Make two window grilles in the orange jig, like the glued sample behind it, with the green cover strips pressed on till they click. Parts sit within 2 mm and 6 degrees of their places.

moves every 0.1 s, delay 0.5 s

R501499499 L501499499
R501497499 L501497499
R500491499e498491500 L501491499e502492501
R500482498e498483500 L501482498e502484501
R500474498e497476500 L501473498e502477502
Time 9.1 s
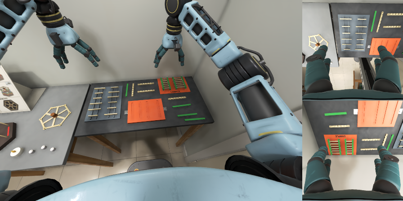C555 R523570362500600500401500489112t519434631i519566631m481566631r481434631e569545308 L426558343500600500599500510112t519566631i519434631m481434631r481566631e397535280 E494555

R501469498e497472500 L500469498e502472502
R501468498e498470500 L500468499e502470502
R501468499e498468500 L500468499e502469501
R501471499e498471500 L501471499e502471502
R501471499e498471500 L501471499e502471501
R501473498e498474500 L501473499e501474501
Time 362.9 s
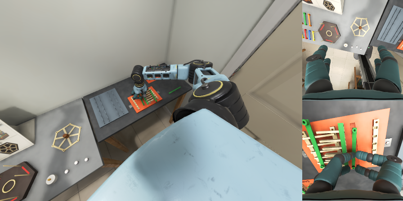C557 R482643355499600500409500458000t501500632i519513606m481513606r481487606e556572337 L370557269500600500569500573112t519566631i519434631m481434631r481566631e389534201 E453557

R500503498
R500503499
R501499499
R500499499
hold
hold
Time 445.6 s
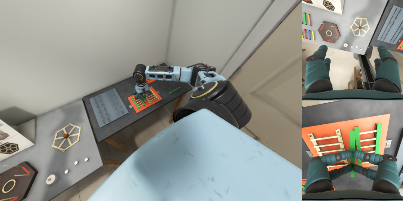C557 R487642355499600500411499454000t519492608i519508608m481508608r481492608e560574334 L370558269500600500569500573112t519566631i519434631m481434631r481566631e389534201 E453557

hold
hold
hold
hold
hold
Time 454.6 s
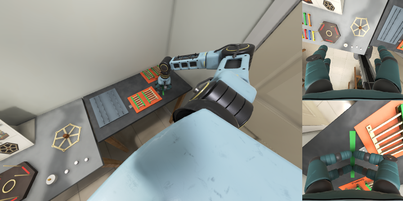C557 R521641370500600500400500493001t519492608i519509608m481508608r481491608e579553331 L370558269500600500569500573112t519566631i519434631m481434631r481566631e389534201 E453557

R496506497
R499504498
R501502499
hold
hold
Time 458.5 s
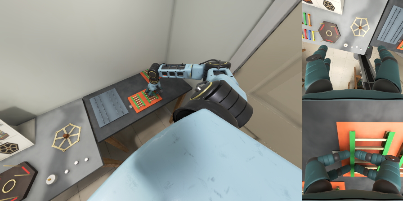C557 R505648366500600500417500445011t519486608i519513607m481513608r481487608e570568332 L370558269500600500569500573112t519566631i519434631m481434631r481566631e389534201 E453557

R510453472
R510462471
R509471474
R507481482
hold
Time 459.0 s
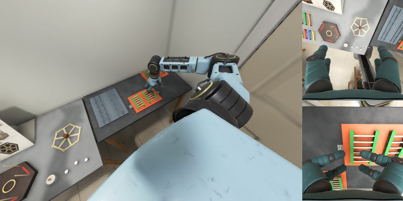C557 R506634365499600501417500445027t519478609i519522609m481522609r481479609e574560333 L370558269500600500569500573112t519566631i519434631m481434631r481566631e389534201 E453557

hold
hold
hold
hold
hold
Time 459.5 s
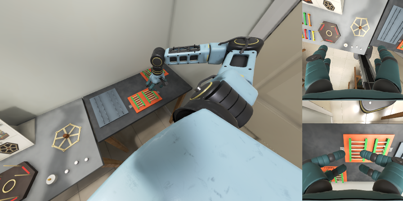C557 R509619355500600501417500445027t519478609i519522609m481522609r481478609e580545331 L370558269500600500569500573112t519566631i519434631m481434631r481566631e389534201 E453557

hold
hold
hold
hold
hold
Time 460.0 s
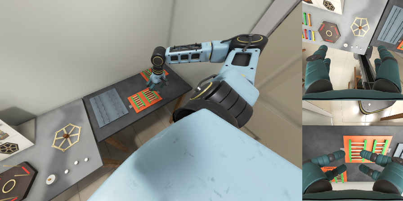C557 R509618354500600500417500445027t519478609i519522609m481522609r481478609e580544330 L370558269500600500569500573112t519566631i519434631m481434631r481566631e389534201 E453557

hold
hold
hold
hold
hold
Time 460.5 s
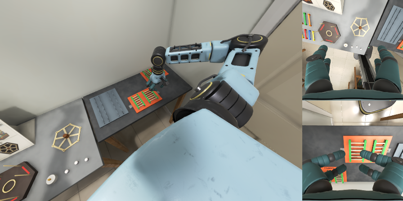C557 R509618354500600500417500445027t519478609i519522609m481522609r481478609e580544331 L370558269500600500569500573112t519566631i519434631m481434631r481566631e389534201 E453557

done
